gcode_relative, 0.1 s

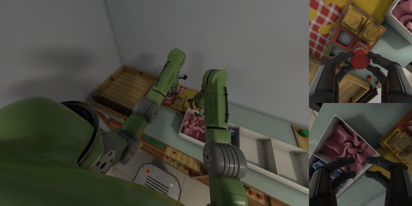R 527 -49 135, -1 0 -100, 74 67 -1, 21, tips 18 -19 130, 18 19 131, -18 18 130, -18 -18 131. L 599 150 144, -2 1 -100, -84 -54 1, 30, tips 18 23 146, 18 -23 146, -18 -23 146, -18 23 146. Base. Head 26 53. Camera 102 33 677, 54 26 -80, 43 -90 0

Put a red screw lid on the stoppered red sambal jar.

T1 G91 G1 X0.0 Y0.0 Z0.0 A0.0 B0.0 C0.0 S21.5
T2 G91 G1 X0.5 Y0.6 Z-4.1 A0.0 B0.0 C0.0 S15.5
